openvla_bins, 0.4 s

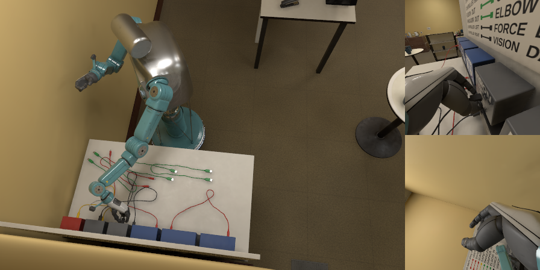R -565 -236 1482, 42 41 -81, -84 51 -17, 17, tips 15 24 125, 15 70 125, 7 43 74. L -410 438 1578, 0 84 54, -100 -4 6, 12, tips 15 -28 124, 15 -66 125, 7 -44 74. Base. Camera 1781, -4 -38 -92

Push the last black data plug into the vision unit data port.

128 128 128 128 128 128 45 128 128 128 128 128 128 128 128 128 129 127 130 128 128 128 10 128 126 128 129 132 128 128 128 128 128 128 128
